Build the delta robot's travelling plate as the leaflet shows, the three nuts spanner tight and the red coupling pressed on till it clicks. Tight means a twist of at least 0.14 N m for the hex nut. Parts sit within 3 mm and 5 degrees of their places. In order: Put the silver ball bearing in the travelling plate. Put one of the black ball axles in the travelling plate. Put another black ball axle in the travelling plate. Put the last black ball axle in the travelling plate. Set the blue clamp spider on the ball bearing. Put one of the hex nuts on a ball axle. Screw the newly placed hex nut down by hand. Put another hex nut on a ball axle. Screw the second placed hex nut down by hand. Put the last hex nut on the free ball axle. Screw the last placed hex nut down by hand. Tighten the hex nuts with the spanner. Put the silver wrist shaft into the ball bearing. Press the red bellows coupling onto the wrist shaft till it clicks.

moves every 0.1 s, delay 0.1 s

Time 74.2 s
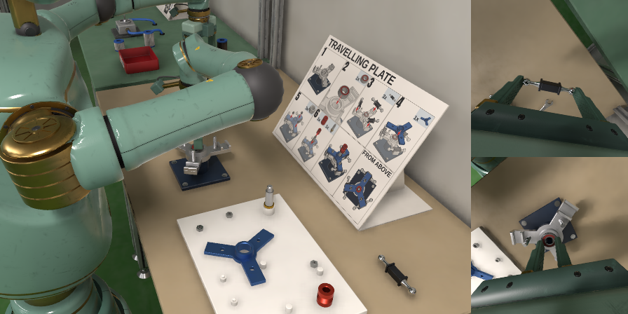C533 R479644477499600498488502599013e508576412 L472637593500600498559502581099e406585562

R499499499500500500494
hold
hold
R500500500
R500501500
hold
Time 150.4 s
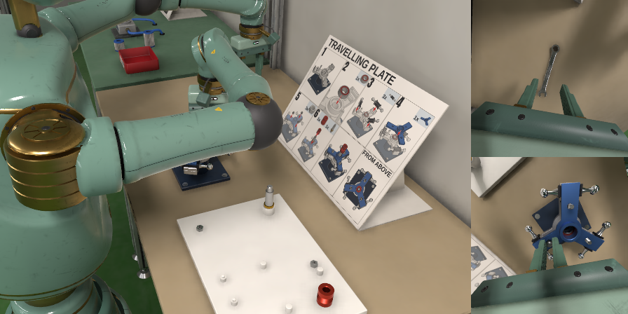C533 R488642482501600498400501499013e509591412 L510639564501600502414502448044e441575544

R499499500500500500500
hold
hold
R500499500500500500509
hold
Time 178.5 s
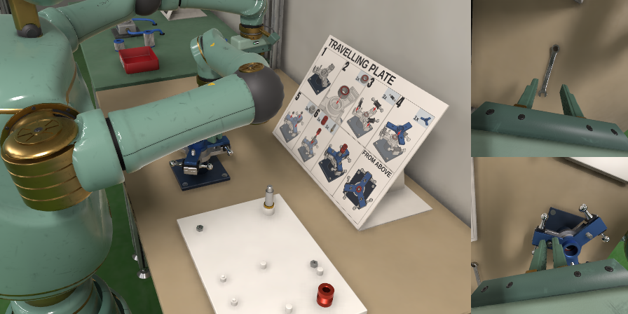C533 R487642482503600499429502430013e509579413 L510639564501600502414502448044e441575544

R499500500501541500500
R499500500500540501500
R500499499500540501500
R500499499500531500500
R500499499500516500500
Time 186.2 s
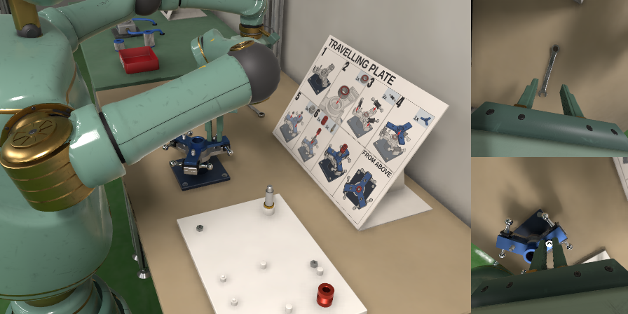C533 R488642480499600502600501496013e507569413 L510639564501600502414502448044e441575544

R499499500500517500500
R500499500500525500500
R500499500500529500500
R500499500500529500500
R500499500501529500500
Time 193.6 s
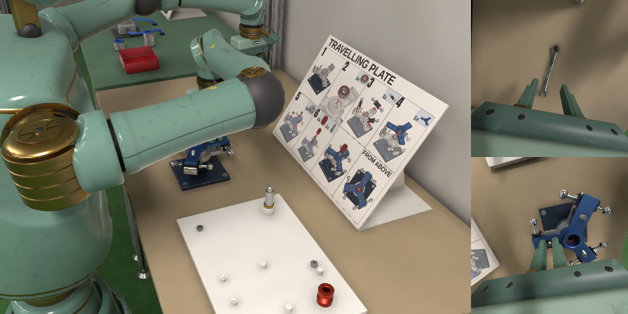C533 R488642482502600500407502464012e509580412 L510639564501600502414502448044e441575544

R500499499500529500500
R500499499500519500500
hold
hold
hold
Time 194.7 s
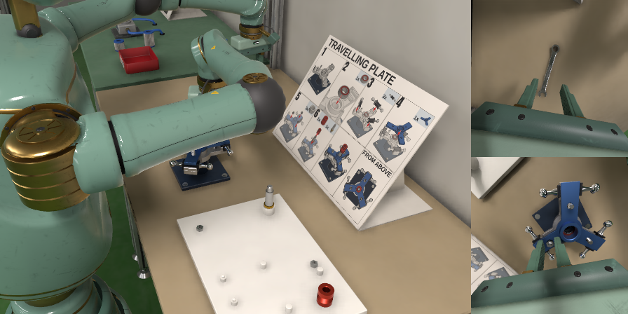C533 R488642482502600500400502497020e509582412 L510639564501600502414502448044e441575544

hold
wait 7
R499499499500493500500
R499499499500481500500
R500499500500472500500
R500499500500469500500
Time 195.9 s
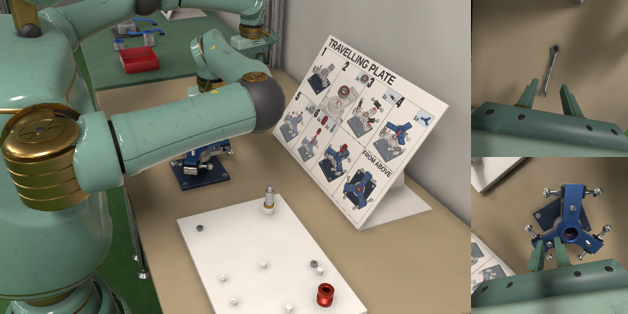C533 R488642482502600500401502484020e509581412 L510639564501600502414502448044e441575544

R499499500500468499500
R499500499500468499500
R499500499500469500500
R500499500500469500500
R500499500500469500500
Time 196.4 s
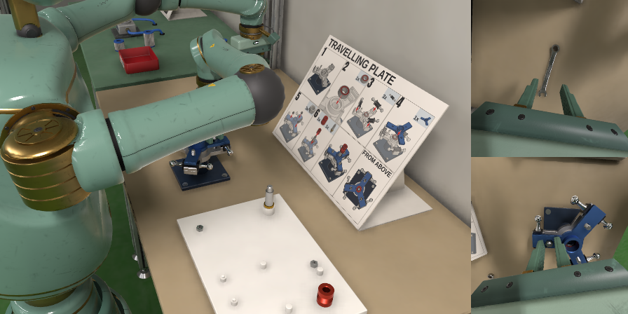C533 R487642482502600501426502432020e509578412 L510639564501600502414502448044e441575544

R499499500500469499500
R499499500500469499500
R500500500500469500500
R500500499499469500500
R500499499500468500500
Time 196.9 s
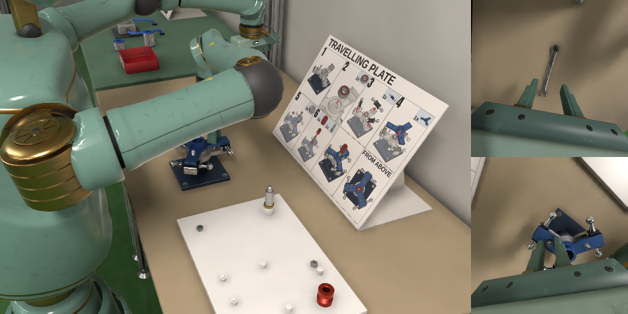C533 R487642482502600502475502403020e508575412 L510639564501600502414502448044e441575544

R499499500500468500500
R500499500500469499500
R500500500500469499500
R499500499500468500500
R499499499500468500500
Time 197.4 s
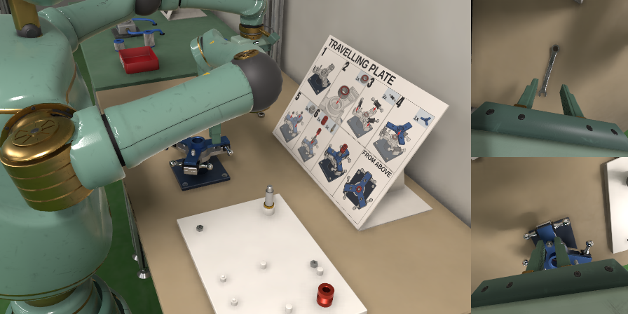C533 R487642481502600503532502405020e508573413 L510639564501600502414502448044e441575544

R500499500500469500500
R499499500500469500500
R499500500500469500500
R499500499500468499500
R500499499500468499500
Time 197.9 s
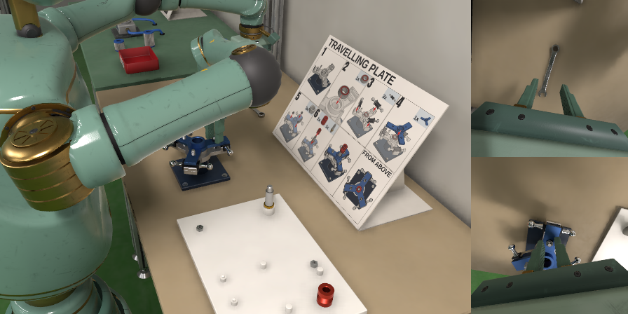C533 R487642481500600503579502439020e507571413 L510639564501600502414502448044e441575544

R500499500499469500500
R500499500499469500500
R499500500500469500500
R499499500500476500500
R500499500500488500500
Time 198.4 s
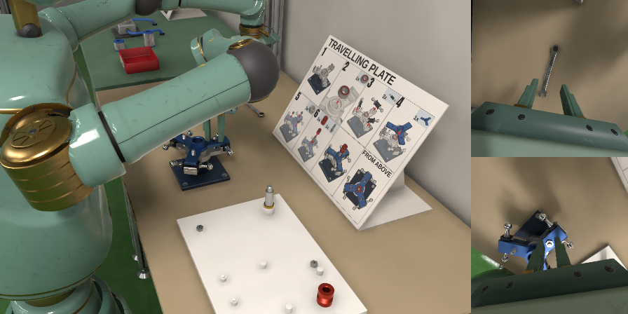C533 R488642480499600502600501492020e506569413 L510639564501600502414502448044e441575544

hold
hold
R500500499500500500500
hold
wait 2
R499499499500500500495
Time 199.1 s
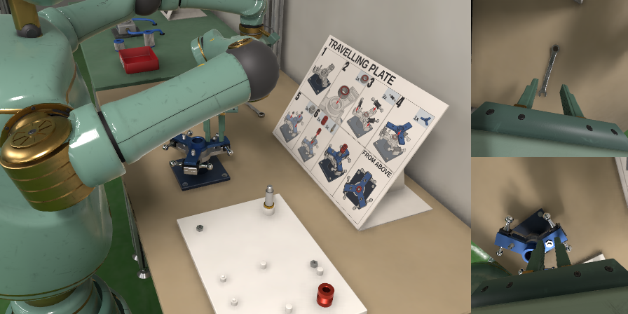C533 R488642480499600502600501503020e506569413 L510639564501600502414502448044e441575544

hold
R499499500500500500495
R500500500500500500495
R500500500500500500496
hold
R499500500501500500496
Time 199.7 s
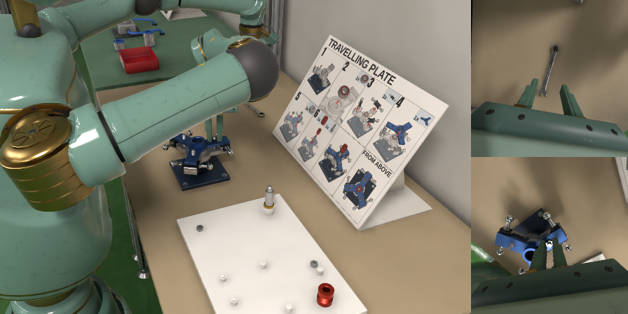C533 R488642480499600501600501503013e506569413 L510639564501600502414502448044e441575544

hold
hold
hold
hold
hold
R500499500
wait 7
R500499500500509499500
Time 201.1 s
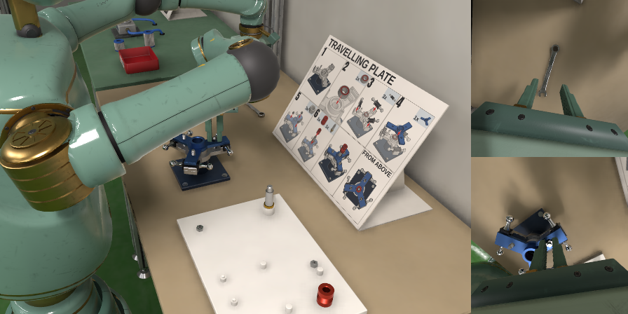C533 R488642480499600502600501503012e507569413 L510639564501600502414502448044e441575544

R499499500500525500500
R499499499500536500500
R499499499500540500500
R499499499500541500500
R499499500500541500500
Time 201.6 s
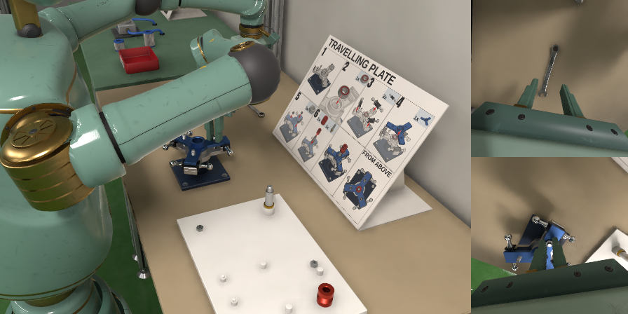C533 R488642480500600502588501452012e507570413 L510639564501600502414502448044e441575544

R499499500500540500500
R499499500501540500500
R499499499501541501500
R500499499501541501500
R500499499500540500500
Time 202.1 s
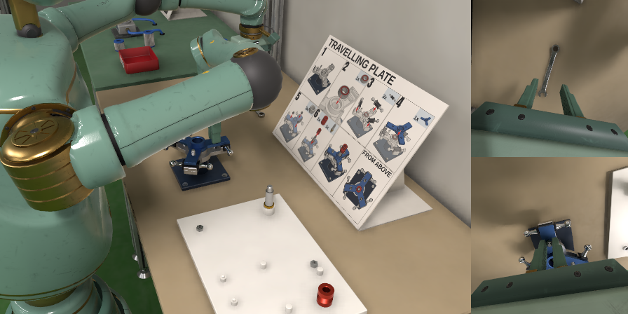C533 R487642481501600503531502405012e508572413 L510639564501600502414502448044e441575544

R500499500500541500500
R499499500500541501500
R499499500500541501500
R499499500500540500500
R500499500500540500500
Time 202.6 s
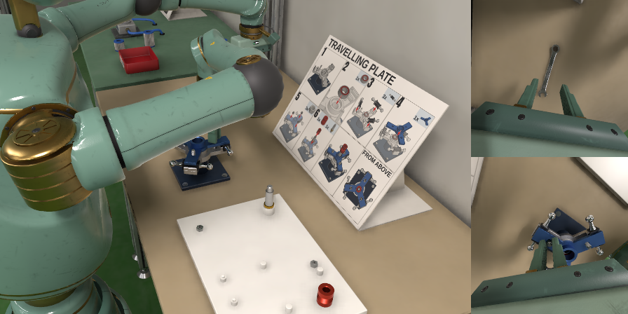C533 R487642482502600501458502409012e508575413 L510639564501600502414502448044e441575544

R500499500501541500500
R500499500501541500500
R500499500500541500500
R500500500500541501500
R500500500501541501500
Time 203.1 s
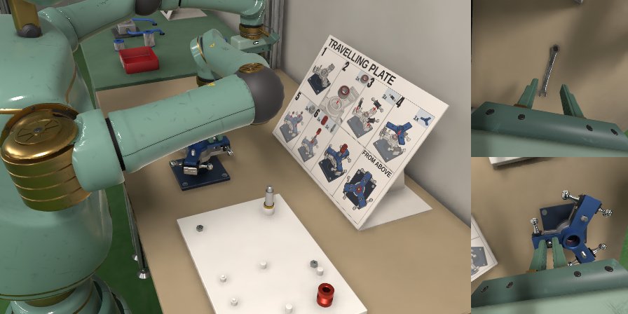C533 R488642482503600500408502461013e509578412 L510639564501600502414502448044e441575544

R500500499501532500500
R500500499500516500504
R499500500500505500500
hold
hold
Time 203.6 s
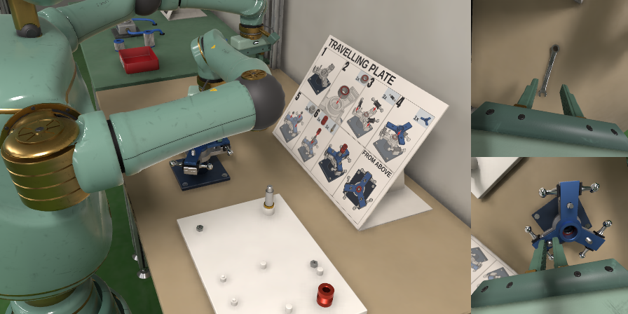C533 R488642482502600500400502497014e509581412 L510639564501600502414502448044e441575544

hold
hold
R499499500500500500515
R499499500500500500507
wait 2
R500500499
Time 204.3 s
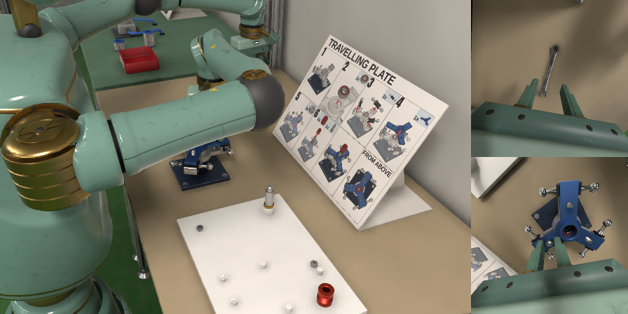C533 R488642482502600500400502497021e509581412 L510639564501600502414502448044e441575544

hold
hold
hold
R499499500
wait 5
R500500500500493500500
R500500499500481500500
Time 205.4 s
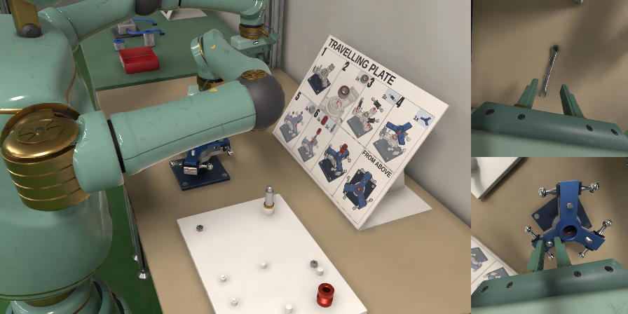C533 R488642482502600500400502496021e509581412 L510639564501600502414502448044e441575544

R500499499500472500500
R499499499500468500500
R499499500500468499500
R499499500500469499500
R500500500500469500500
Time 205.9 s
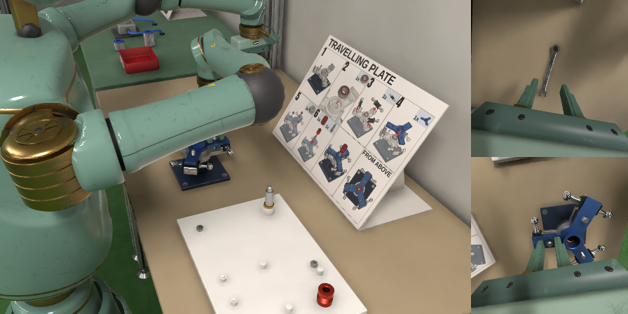C533 R487642482502600501415502447021e509578412 L510639564501600502414502448044e441575544

R500500499500469500500
R499499500500469500500
R499499500499468499500
R500500499500468499500
R500500499500469500500
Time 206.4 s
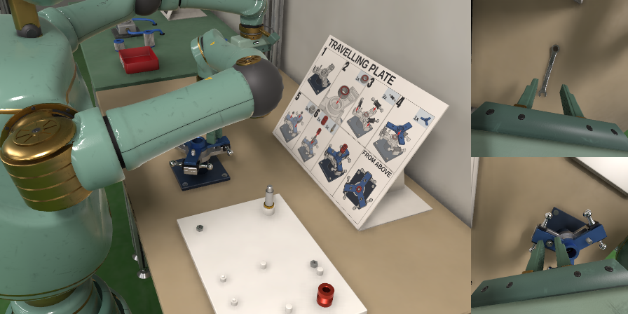C533 R487642482502600501459502409021e508575413 L510639564501600502414502448044e441575544

R500499499500469500500
R500499500500469500500
R499499500500468500500
R499499500500468500500
R499499500500469499500
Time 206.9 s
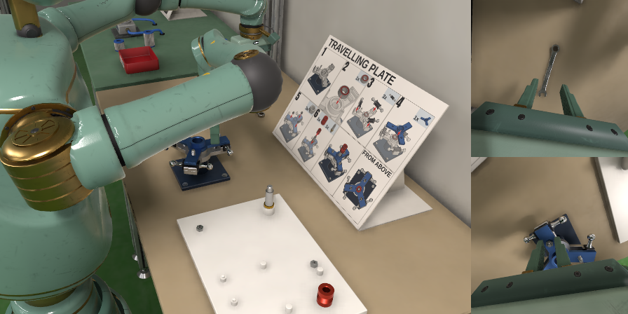C533 R487642481501600502516502401021e508573413 L510639564501600502414502448044e441575544

R499500500500469499500
R499500499500469500500
R500499499500469500500
R500499500500468500500
R500500500500468500500
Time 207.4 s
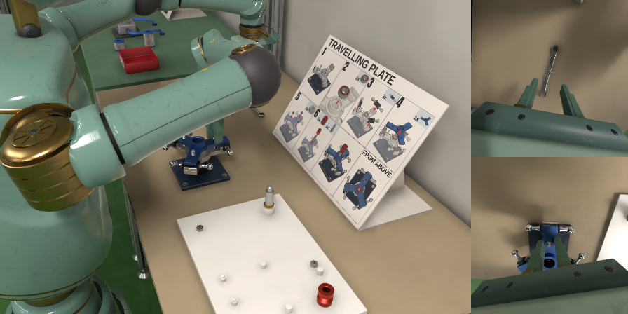C533 R487642481501600503567502426021e507571413 L510639564501600502414502448044e441575544

R500500500500469499500
R500499499500469499500
R499499499500468500500
R500499500499469500500
R500499500499469500500
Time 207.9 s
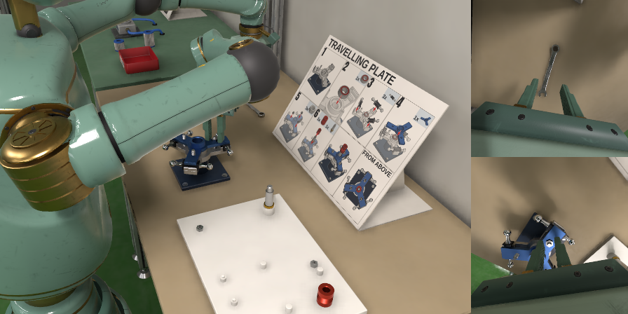C533 R488642480500600502598501481021e506569413 L510639564501600502414502448044e441575544

R500500500500476500500
R499500499500488500500
hold
hold
hold
hold
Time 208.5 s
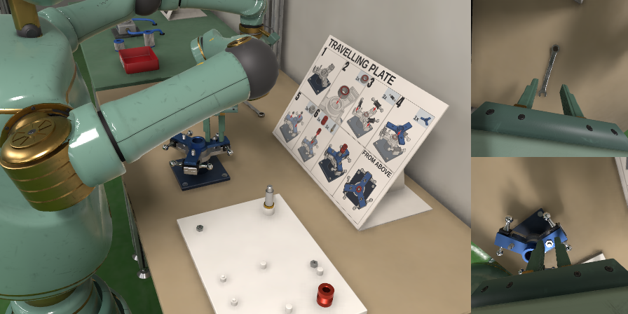C533 R488642480499600501600501502021e506568414 L510639564501600502414502448044e441575544

hold
hold
R500499500501500500495
hold
R500499499500500500495
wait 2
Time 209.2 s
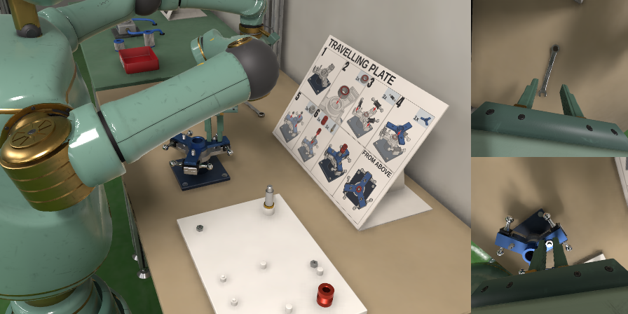C533 R488642480499600502600501503014e506568413 L510639564501600502414502448044e441575544

R500500500500500499495
hold
hold
R500500499500500500500
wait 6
R499499500
hold
hold
hold
hold
R500499500500507500500
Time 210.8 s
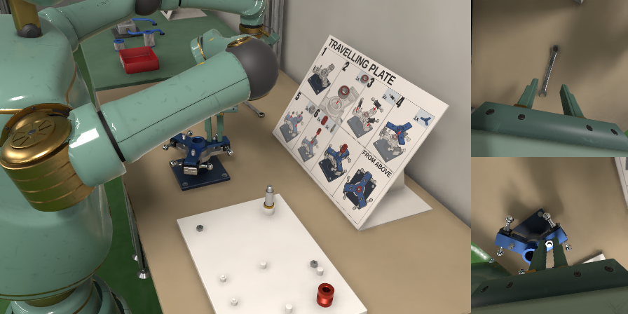C533 R488642480499600502600501503014e506568414 L510639564501600502414502448044e441575544

R500499500500520500500
R500499499500529500500
R500500499501532500500
R499500499501533500500
R499500500500532500500
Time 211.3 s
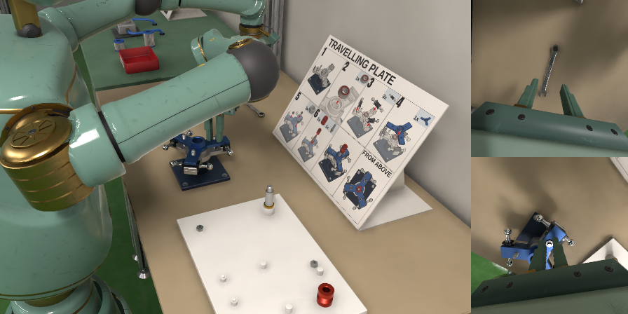C533 R488642480499600502594501467014e507569413 L510639564501600502414502448044e441575544

R500500500500525500500
R500500500500512500504
hold
hold
hold
hold
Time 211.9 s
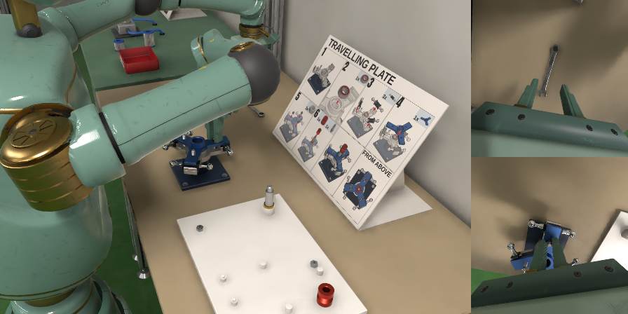C533 R487642481500600503578502437013e507570413 L510639564501600502414502448044e441575544

R500500500500501500514
R500500500500501500508
hold
R499499499
hold
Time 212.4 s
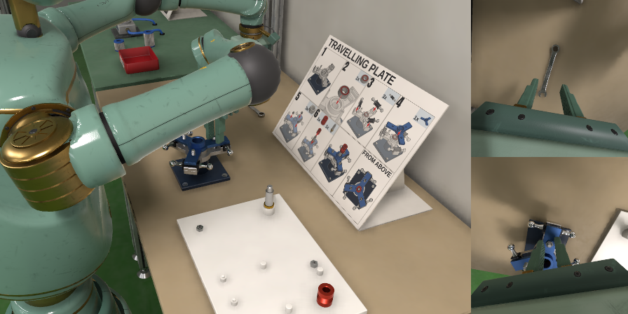C533 R488643481500600503577502436021e507570413 L510639564501600502414502448044e441575544

hold
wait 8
R499499500500500500494
hold
R500500500500500500494
R500500499
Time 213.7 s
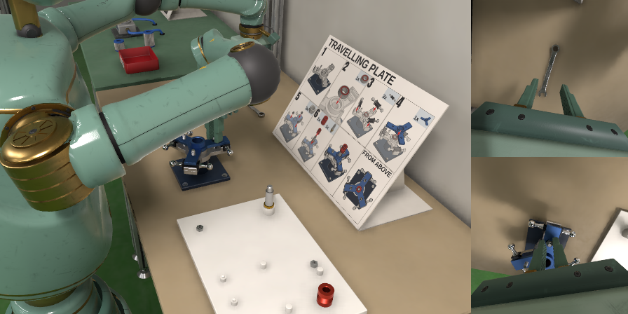C533 R487642481500600502577502436013e507570413 L510639564501600502414502448044e441575544

R500500500500500500496
hold
R500500500500500499496
hold
hold
R500500500500500500504
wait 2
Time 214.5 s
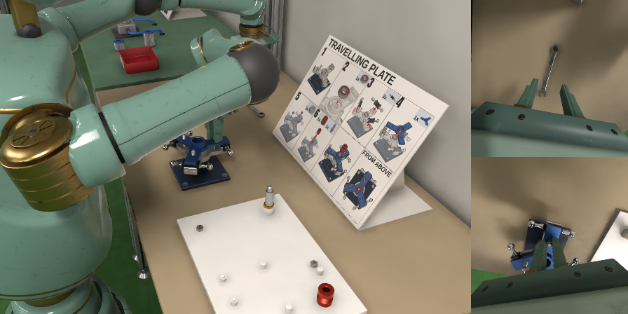C533 R487642481501600502578501437013e507570413 L510639564501600502414502448044e441575544

hold
R499499500
hold
hold
hold
R499498500
hold
hold
hold
R499499500500500500500
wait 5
R499499500500506500500
R499499500500512500500
R499499500500498500500
hold
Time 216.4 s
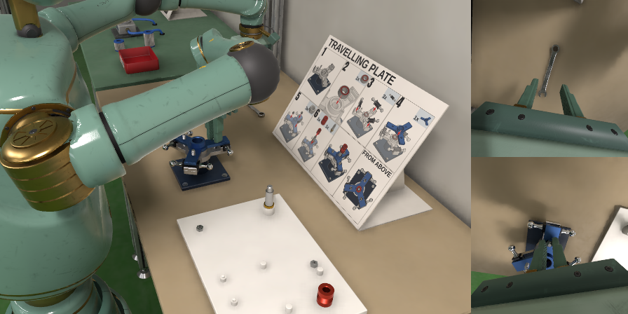C533 R487642481501600502573501431013e507570414 L510639564501600502414502448044e441575544

hold
hold
hold
R499499500500500500514
R499499500500500500510
hold
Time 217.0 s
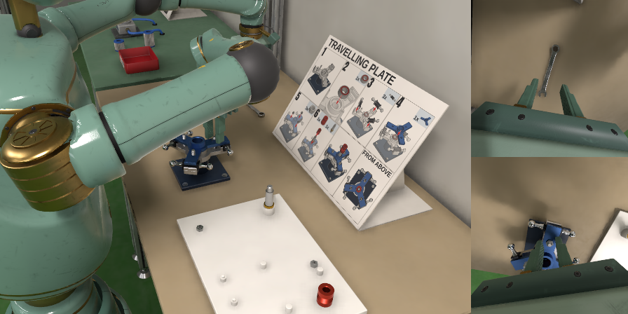C533 R487642481501600502577501437023e506570414 L510639564501600502414502448044e441575544

R500500499
hold
hold
hold
R500493500
R500486499
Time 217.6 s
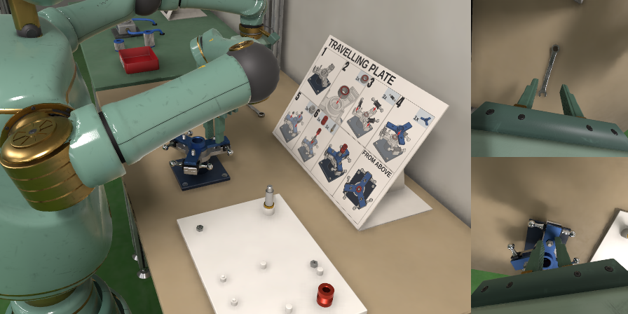C533 R487642481501600502577501437022e507570414 L510639564501600502414502448044e441575544

R499481496500499501500
R498479491500498501500
R497484481500495501500
R497492472500492500500
R497498465500490500500
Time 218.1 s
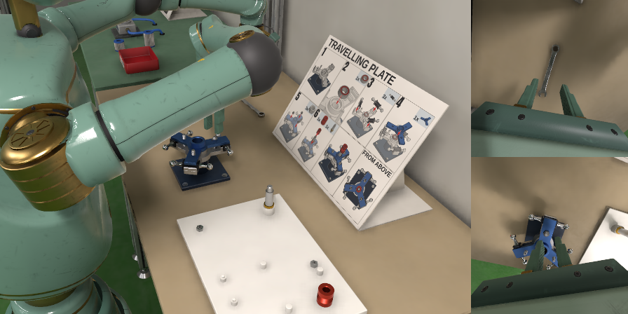C533 R487634477500600502579502439022e508564409 L510639564501600502414502448044e441575544

R497500462500490500500
R496501461500490500500
R496501461499490500505
R496501460499490501500
R496502461499490501497
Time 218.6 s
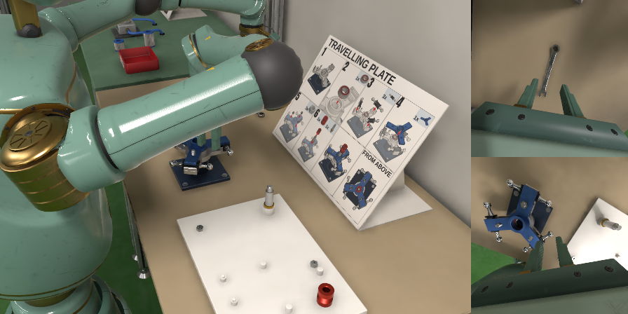C533 R486634457500600503589501455027e513562392 L510639564501600502414502448044e441575544

R496505462499490500500
R496509463499490500500
R496514465500490500500
R496518466500491500500
R496520467499492500500
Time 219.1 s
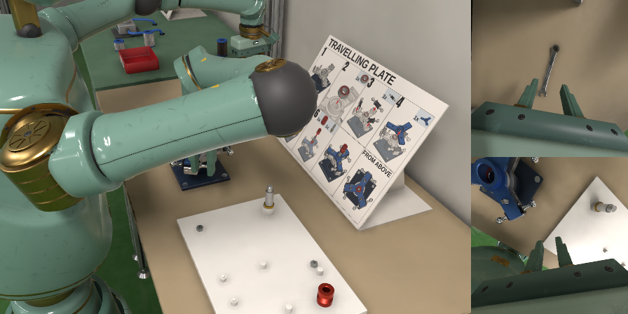C533 R484639436499600503596502473024e516564373 L510639564501600502414502448044e441575544

R496520469499492500500
R496522475500493500500
R497523482500495500500
R499522489
R500521495499499500500
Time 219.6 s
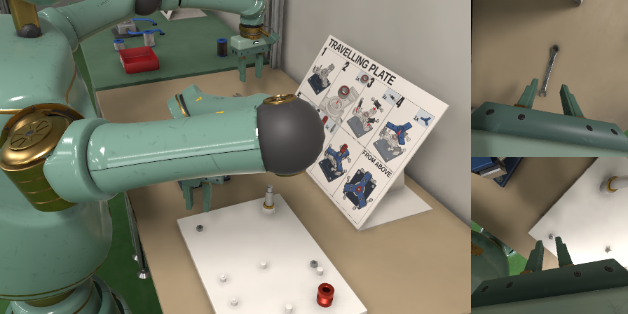C533 R482649423499600502599502484024e516569365 L510639564501600502414502448044e441575544

R500516499
R500512500
hold
hold
R499499500
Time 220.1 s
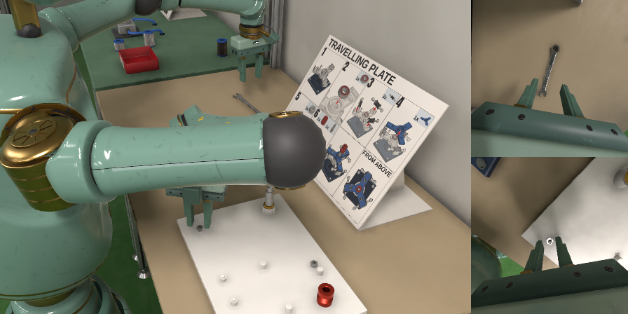C533 R483657422498600501599502485024e517574366 L510639564501600502414502448044e441575544

hold
R499500500
R500502500
R500505499
R500506499
R500506500
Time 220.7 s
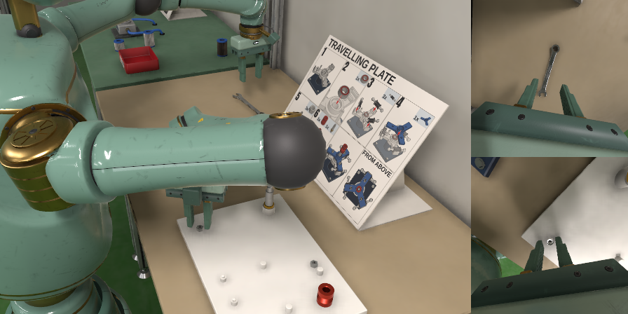C533 R483658422499600501599502485024e517575366 L510639564501600502414502448044e441575544

R499504500
R499502499
hold
hold
hold
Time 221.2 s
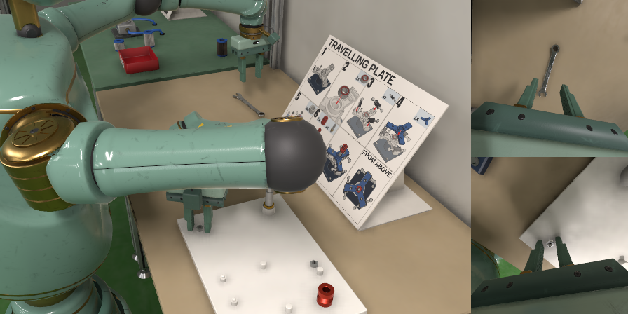C533 R483660422499600501599502485024e518576366 L510639564501600502414502448044e441575544

R500500500500500500495
hold
R499500500500500500495
hold
R500499500500500500496
hold
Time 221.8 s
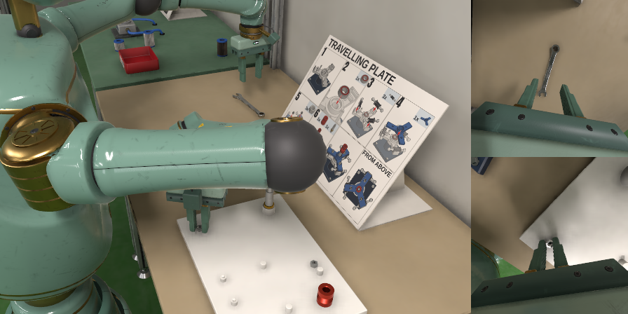C533 R482660422499600501599502485014e518576367 L510639564501600502414502448044e441575544

R500499499501500500496
R499500499
R499500500500500500500
hold
hold
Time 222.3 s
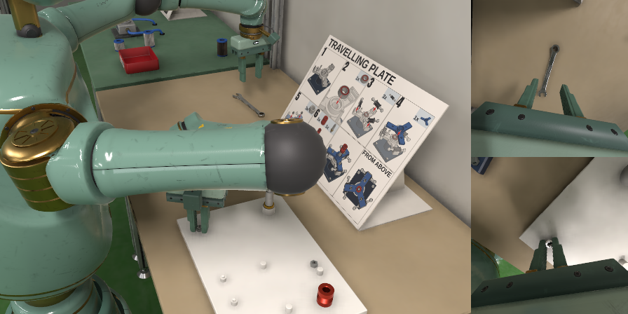C533 R483660422498600502599502485012e518576366 L510639564501600502414502448044e441575544

hold
R500493499
R499486500
R499478501
R499473503e496480499
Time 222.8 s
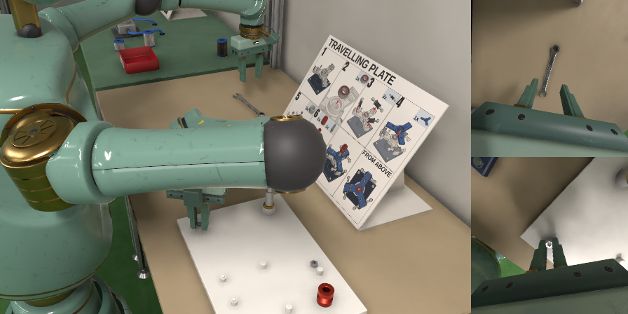C533 R483657422498600502599502485012e517574365 L510639564501600502414502448044e441575544

R498470508
R496470514
R495472521
R495474526
R494478529
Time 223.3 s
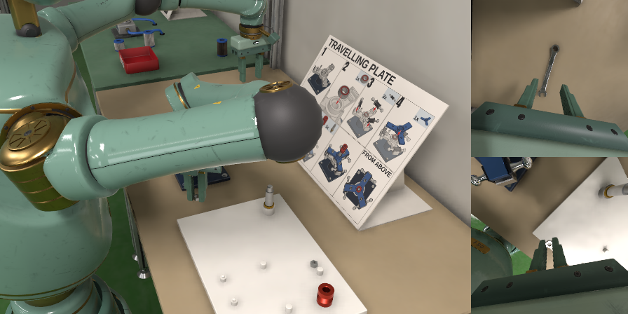C533 R481642428499600502599502485012e516565369 L510639564501600502414502448044e441575544

R493480530
R493486533
R492492535
R492497536
R492499537
